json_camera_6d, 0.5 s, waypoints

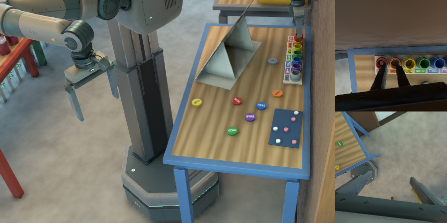R -220 -20 1394, 11 73 67, -73 52 -44, 128. L 665 -397 2224, 22 73 65, -12 68 -72, 26. Base. Camera 1356, -11 -73 -67
{"right": {"position": [-0.220, -0.020, 1.394], "rotation": [0.672, 0.443, -0.593, -0.732, 0.518, -0.443], "gripper": 0.128}, "left": {"position": [0.665, -0.397, 2.224], "rotation": [0.967, -0.081, -0.243, -0.124, 0.681, -0.721], "gripper": 0.026}, "base": [0.000, 0.000, 0.000]}

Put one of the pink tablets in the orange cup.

{"right": {"position": [-0.219, -0.020, 1.394], "rotation": [0.673, 0.443, -0.593, -0.732, 0.519, -0.442], "gripper": 0.128}, "left": {"position": [0.605, -0.251, 2.074], "rotation": [0.968, -0.005, -0.250, -0.180, 0.679, -0.712], "gripper": 0.026}, "base": [0.000, 0.000, 0.000]}
